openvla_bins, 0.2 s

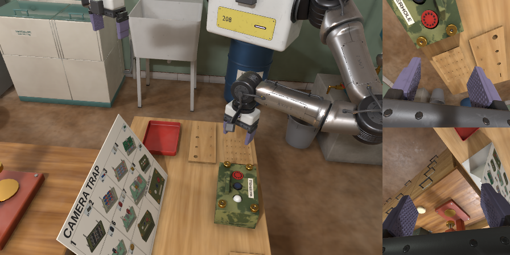R -246 -299 880, -4 78 63, 84 37 -40, 94. L 152 20 929, -4 78 63, -77 -42 47, 70. Base. Camera 803, 4 -78 -63

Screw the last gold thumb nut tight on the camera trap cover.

128 128 128 128 128 128 255 128 127 129 128 128 128 189 128 128 128
